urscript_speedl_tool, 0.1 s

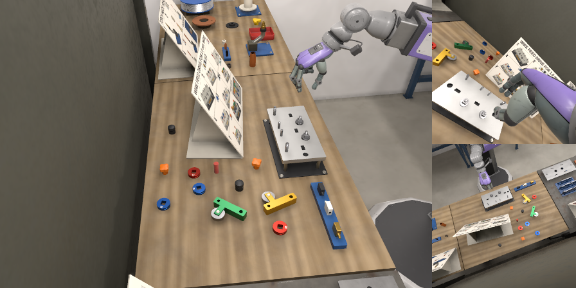R 252 609 935, 0 100 0, -100 0 -8, 32, tips 15 24 122, 24 71 123, 6 71 122, -8 31 78, -18 32 71. Base. Camera 834, -3 67 75, 100 5 0

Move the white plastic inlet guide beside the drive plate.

speedl(in_tool([0.054, -0.001, 0.023, 0.00, 0.00, 0.00]), a=5)
rq_move(167)
set_thumb([0.000, 0.000, 0.000])
set_index([0.000, 0.000, 0.000])
set_middle([0.000, 0.000, 0.000])
set_ring([0.000, 0.000, 0.000])
set_little([0.000, 0.000, 0.000])
set_base([0.000, 0.000, 0.00])
